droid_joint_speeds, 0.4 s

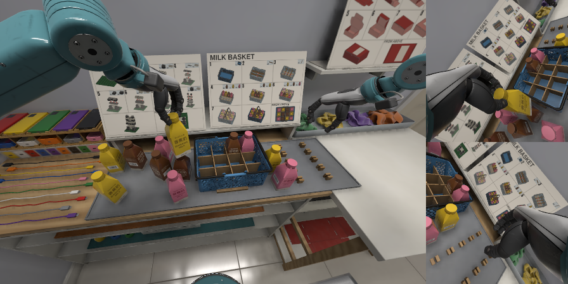R joints 88 86 -65 103 94 -66 -4, 491 -440 223, 0 0 -100, 94 34 0, 43, tips 15 18 125, 21 76 125, 4 76 125. L joints 106 28 -71 108 72 -85 49, 507 37 297, 3 0 -100, -87 49 -3, 22, tips 16 -28 124, 23 -66 125, 4 -64 125. Torso joints 254. Camera 171 -15 513, 71 -13 -69, -18 -98 0

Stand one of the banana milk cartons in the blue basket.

[0.00, 0.00, 0.00, 0.00, 0.00, 0.00, 0.00, 0.55, 0.000, 0.000, 0.000, 0.000, 0.000, 0.000, 0.000, 0.000, 0.000, -0.04, -0.29, 0.00, -0.40, 0.02, 0.20, -0.42, 0.93, 0.000, 0.000, 0.000, 0.000, 0.000, 0.000, 0.000, 0.000, 0.000, 0.000]
